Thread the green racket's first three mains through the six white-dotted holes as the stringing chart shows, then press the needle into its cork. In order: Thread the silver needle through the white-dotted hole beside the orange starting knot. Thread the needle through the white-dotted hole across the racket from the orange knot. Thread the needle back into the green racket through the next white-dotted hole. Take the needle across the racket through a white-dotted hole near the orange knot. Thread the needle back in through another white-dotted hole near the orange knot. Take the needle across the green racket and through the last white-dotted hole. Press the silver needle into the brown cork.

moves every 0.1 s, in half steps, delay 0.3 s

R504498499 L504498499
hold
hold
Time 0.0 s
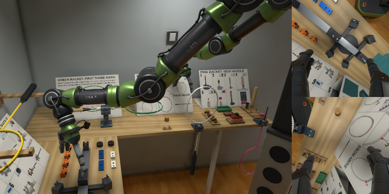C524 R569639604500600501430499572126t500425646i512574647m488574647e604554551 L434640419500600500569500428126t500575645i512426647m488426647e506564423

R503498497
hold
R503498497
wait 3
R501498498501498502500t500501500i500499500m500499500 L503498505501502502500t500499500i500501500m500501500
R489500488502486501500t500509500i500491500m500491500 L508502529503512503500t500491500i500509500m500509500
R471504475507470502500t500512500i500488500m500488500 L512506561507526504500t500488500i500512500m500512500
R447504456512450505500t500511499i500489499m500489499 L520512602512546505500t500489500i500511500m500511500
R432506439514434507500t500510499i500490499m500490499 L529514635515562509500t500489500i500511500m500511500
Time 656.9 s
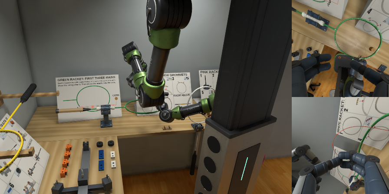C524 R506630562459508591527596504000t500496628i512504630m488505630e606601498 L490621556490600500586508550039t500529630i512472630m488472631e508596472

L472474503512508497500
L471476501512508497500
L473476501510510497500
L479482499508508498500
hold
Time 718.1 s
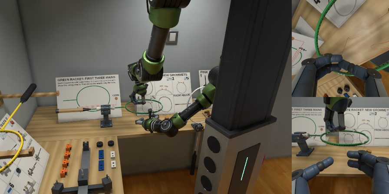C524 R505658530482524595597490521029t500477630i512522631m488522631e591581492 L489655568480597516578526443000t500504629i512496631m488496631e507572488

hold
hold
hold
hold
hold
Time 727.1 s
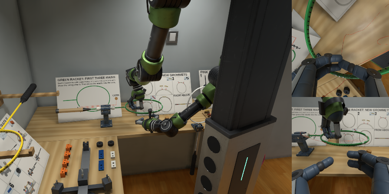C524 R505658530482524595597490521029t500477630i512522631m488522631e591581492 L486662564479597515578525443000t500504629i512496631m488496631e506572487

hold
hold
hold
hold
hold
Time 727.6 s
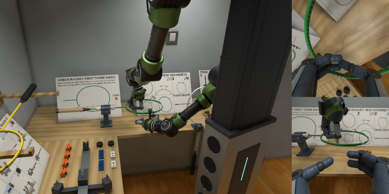C524 R505658530482524595597490521029t500477630i512522631m488522631e591581492 L486662564479597515578525443000t500504629i512496631m488496631e506572487

hold
hold
hold
hold
hold
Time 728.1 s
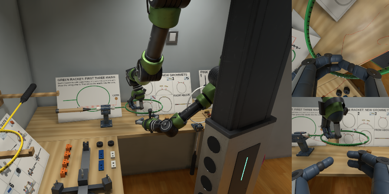C524 R505658530482524595597490521029t500477630i512522631m488522631e591581492 L486662564479597515578525443000t500504629i512496631m488496631e506572487

hold
hold
hold
hold
hold
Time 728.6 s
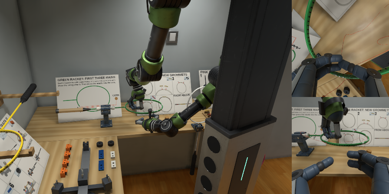C524 R505658530482524595597490521029t500477630i512522631m488522631e591581492 L486662564479597515578525443000t500504629i512496631m488496631e506572487

hold
hold
hold
hold
hold
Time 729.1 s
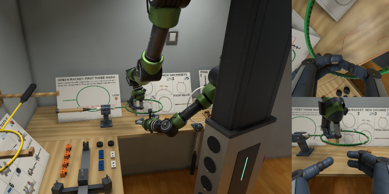C524 R505658530482524595597490521029t500477630i512522631m488522631e591581492 L486662564479597515578525443000t500504629i512496631m488496631e506572487

hold
hold
hold
hold
hold
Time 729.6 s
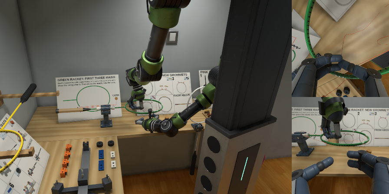C524 R505658530482524595597490521029t500477630i512522631m488522631e591581492 L486662564479597515578525443000t500504629i512496631m488496631e506572487

hold
hold
hold
hold
hold
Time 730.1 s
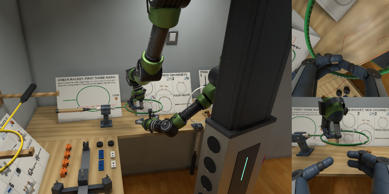C524 R505658530482524595597490521029t500477630i512522631m488522631e591581492 L486662564479597515578525443000t500504629i512496631m488496631e506572487

hold
hold
hold
hold
hold
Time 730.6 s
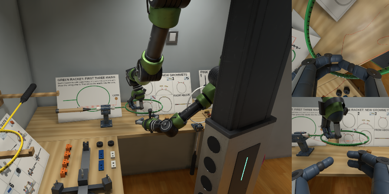C524 R505658530482524595597490521029t500477630i512522631m488522631e591581492 L486662564479597515578525443000t500504629i512496631m488496631e506572487

hold
hold
hold
hold
hold
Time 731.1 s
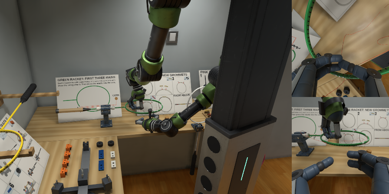C524 R505658530482524595597490521029t500477630i512522631m488522631e591581492 L486662564479597515578525443000t500504629i512496631m488496631e506572487

hold
hold
hold
hold
hold
